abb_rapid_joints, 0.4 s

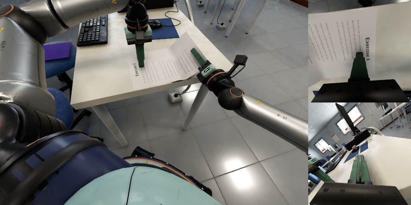R joints 72 23 -89 101 -22 -33 -44, 550 108 796, 70 71 0, 53 -52 -66, 2. L joints 100 57 -88 102 -83 99 -90, 434 282 753, 1 1 -100, -69 72 0, 0. Torso joints 74. Camera 101 35 1082, 49 27 -83, 49 -87 0
T_ROB_R: MoveAbsJ [71.8,23.2,-88.8,101.4,-21.6,-33.1,-43.6], vmax, fine, tool0;
T_ROB_R: g_MoveTo 1.7;
T_ROB_L: MoveAbsJ [100.2,57.0,-87.9,102.3,-82.8,99.4,-90.0], vmax, fine, tool0;
T_ROB_L: g_MoveTo 0.0;
Set_torso [74.0];

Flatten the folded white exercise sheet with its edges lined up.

T_ROB_R: MoveAbsJ [81.9,21.1,-98.7,103.3,-22.2,-39.1,-60.1], vmax, fine, tool0;
T_ROB_R: g_MoveTo 0.0;
T_ROB_L: MoveAbsJ [100.0,56.9,-88.0,102.3,-82.9,99.3,-90.0], vmax, fine, tool0;
T_ROB_L: g_MoveTo 0.2;
